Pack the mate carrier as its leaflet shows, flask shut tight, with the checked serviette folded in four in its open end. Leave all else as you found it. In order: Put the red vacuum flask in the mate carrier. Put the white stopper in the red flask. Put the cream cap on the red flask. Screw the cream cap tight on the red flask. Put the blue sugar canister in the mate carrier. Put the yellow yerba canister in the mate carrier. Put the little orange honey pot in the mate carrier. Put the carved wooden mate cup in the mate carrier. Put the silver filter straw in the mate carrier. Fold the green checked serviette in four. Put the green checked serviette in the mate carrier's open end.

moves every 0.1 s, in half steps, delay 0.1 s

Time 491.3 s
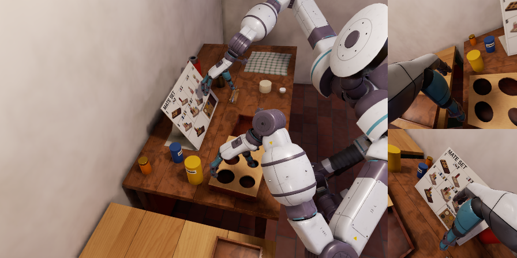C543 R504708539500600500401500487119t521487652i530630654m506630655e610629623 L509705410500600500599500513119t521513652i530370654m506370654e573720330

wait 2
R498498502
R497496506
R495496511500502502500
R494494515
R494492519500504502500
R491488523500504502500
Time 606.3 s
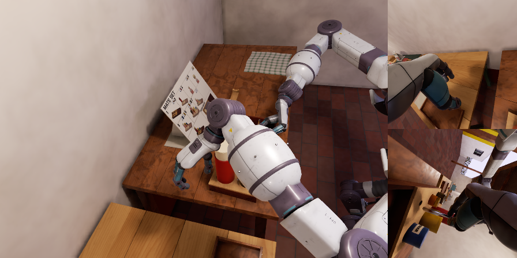C543 R544717465407524471530500405002t521544653i530566655m506567654e653678593 L477679384500600500589500546064t522484653i530400655m505400655e562655303

hold
R502502498500500496500
R502506496497500494500
R502506496497500494500
R502508496497500494500
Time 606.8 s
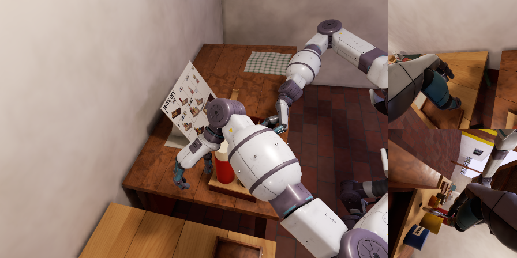C543 R544718465408526471530499405002t521544653i530566655m506567654e653677593 L477679384500600500589500546064t522484653i530400655m505400655e562655303

R502510496
R502516496500500496500
R502518498500500498500
R502524500
R500534500t504511497i500493498m500495497
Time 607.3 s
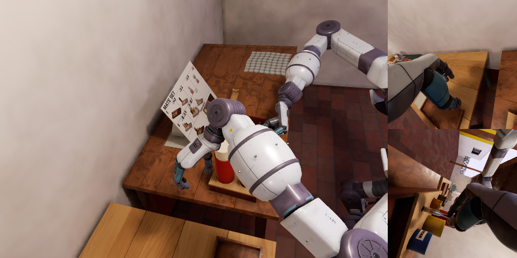C543 R545721464409528470530497405002t519544653i529565655m506567654e652678593 L477679384500600500589500546064t522484653i530400655m505400655e562655303

R498536498t502508498i500495498m500499499
R498534498
R500498500m500501501
hold
Rt502507498
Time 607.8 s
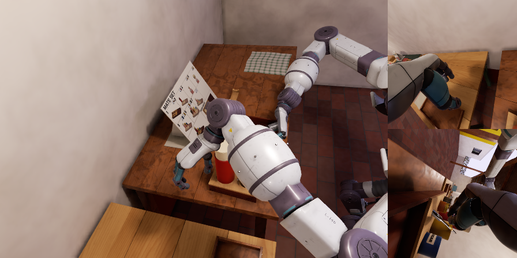C543 R544727464409528470530496405000t521549652i530563654m506565652e651684593 L477679385500600500589500546064t522484653i530400655m505400655e562655303

Ri500494498
hold
hold
Rt502507498m500499500
hold
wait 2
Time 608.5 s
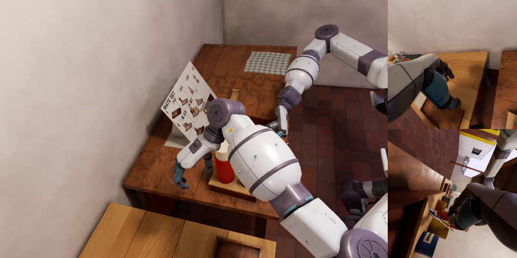C543 R545726464409529470530496405000t521550652i530563654m506564653e652683593 L477679384500600500589500546064t522484653i530400655m505400655e562655303

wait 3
Re502506500
hold
Re502508500
hold
Re502508500
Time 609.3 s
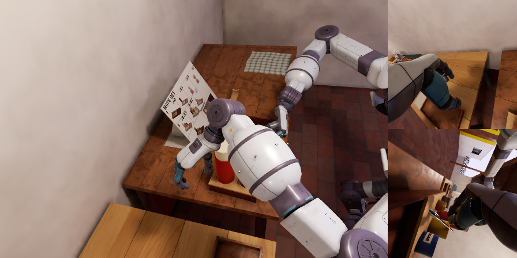C543 R545726464409529471530496405000t521550652i530563654m506564653e652684593 L477679384500600500589500546064t522484653i530400655m505400655e562655303

hold
Re502510500
hold
Re504516500
Re506524499
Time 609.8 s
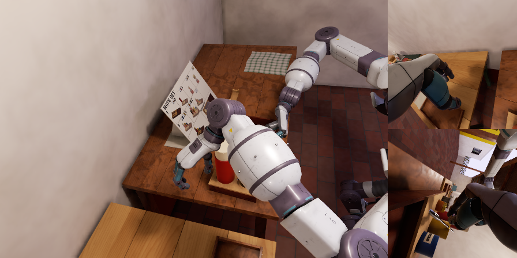C543 R545726464409529471530497405000t521550652i530563654m506564653e652686593 L477679384500600500589500546064t522484653i530400655m505400655e562656303

Re506526499
Re508528501
Re508532499
Re508536497
Re510536499
